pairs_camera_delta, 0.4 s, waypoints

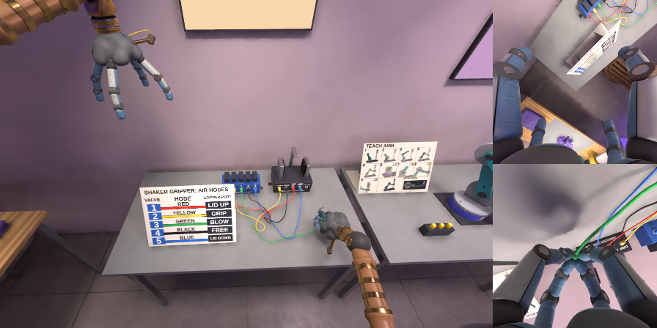R 380 262 1035, -10 -10 99, -45 -88 -13, 6, tips 0 -18 178, 18 3 178, 2 8 173, -8 -3 173. L -361 -220 667, 0 72 69, 100 -2 3, 195, tips 0 110 179, 110 0 179, 0 -110 179, -110 0 179. Base. Camera 982, 0 -72 -69

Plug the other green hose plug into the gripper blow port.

R: position x=-6 y=-60 z=+67 rotation rx=+0.4 ry=-11.8 rz=-5.8 grip=-6 thumb thumb_x=-1 thumb_y=+13 thumb_z=-8 index index_x=-15 index_y=-12 index_z=-9 middle middle_x=-2 middle_y=-7 middle_z=-4 ring ring_x=+8 ring_y=+3 ring_z=-5 | L: position x=+0 y=+0 z=+0 | base forward=+0 left=+0 turn_left=+0.0
